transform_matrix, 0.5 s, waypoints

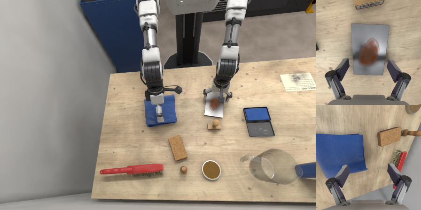R 827 -213 121, 37 1 -93, 92 11 37, 96. L 726 66 25, 16 -4 -99, -22 -98 0, 96. Camera 1112 -129 804, -43 -12 -90, 0 99 -13
right matrix: -0.109 0.922 0.373 0.827 0.993 0.114 0.008 -0.213 -0.035 0.371 -0.928 0.121; gripper: 0.096
left matrix: 0.962 -0.218 0.165 0.726 -0.214 -0.976 -0.041 0.066 0.170 0.004 -0.985 0.025; gripper: 0.096

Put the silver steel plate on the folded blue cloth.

right matrix: -0.108 0.922 0.372 0.827 0.993 0.114 0.007 -0.213 -0.036 0.371 -0.928 0.121
left matrix: 0.962 -0.209 0.175 0.747 -0.207 -0.978 -0.033 0.059 0.178 -0.005 -0.984 0.023
